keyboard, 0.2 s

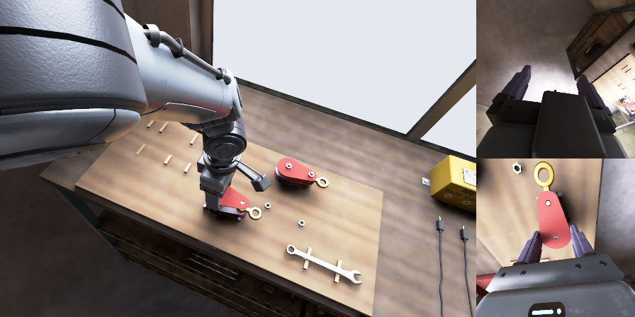R 6 550 290, 0 100 0, -38 0 -92, 57. L -654 283 581, 0 100 0, 100 0 5, 94. Camera 632, 7 82 57, 100 -9 0

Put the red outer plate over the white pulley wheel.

R> f2 x10
